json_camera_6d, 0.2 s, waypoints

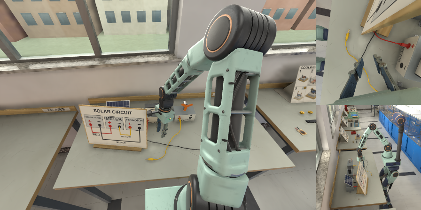R 17 161 739, -10 78 62, -55 -56 62, 38. Base. Camera 728, 0 -71 -71
{"arm": {"position": [0.017, 0.161, 0.739], "rotation": [-0.832, 0.274, -0.483, -0.546, -0.561, 0.622], "gripper": 0.038}, "base": [0.000, 0.000, 0.000]}

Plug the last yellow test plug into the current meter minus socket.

{"arm": {"position": [0.015, 0.187, 0.713], "rotation": [-0.907, 0.213, -0.362, -0.413, -0.611, 0.676], "gripper": 0.038}, "base": [0.000, 0.000, 0.000]}
